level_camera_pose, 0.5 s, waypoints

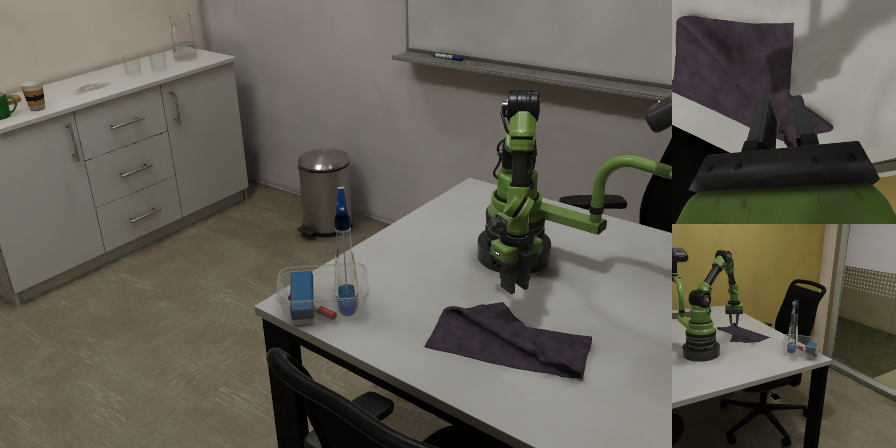R 327 862 1362, 0 100 -1, 91 0 42, 23. Camera 960, -3 46 89, 100 6 0
R582716591500600499591500542023

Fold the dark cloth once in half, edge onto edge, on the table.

R579716601500600500598500522023
